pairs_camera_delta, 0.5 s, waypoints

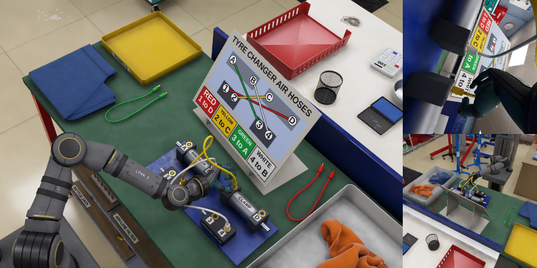R 104 142 1426, 89 30 33, 14 -90 42, 14, tips 15 21 90, 14 58 91, 5 36 62. Base. Camera 1315, 4 -61 -80

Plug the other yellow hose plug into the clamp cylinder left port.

position x=+2 y=-15 z=-43 rotation rx=-4.0 ry=+3.5 rz=+1.7 grip=+1 thumb thumb_x=+0 thumb_y=-1 thumb_z=+1 index index_x=+0 index_y=+0 index_z=+0 middle middle_x=+0 middle_y=+0 middle_z=-1 | base forward=+0 left=+0 turn_left=+0.0
